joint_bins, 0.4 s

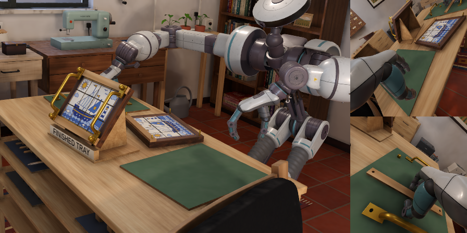R joints -34 84 67 116 64 -57 40, 632 -570 8, 0 0 -100, 98 -20 0, 22, tips 24 28 134, 25 87 135, 8 54 91. L joints 146 71 -104 118 96 -54 3, 678 258 121, 0 0 -100, -71 70 0, 66, tips 21 -15 153, 30 -101 155, 5 -101 154. Torso joints 284. Base. Camera 1997 1104 693, -70 -63 -32, -69 72 8

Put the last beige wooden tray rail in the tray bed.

128 129 127 127 128 129 128 47 128 128 129 127 129 128 128 128 128 128 128 128 128 128 128 128 141 128 128 128 128 128 128 128 128 128 128 128 128 128
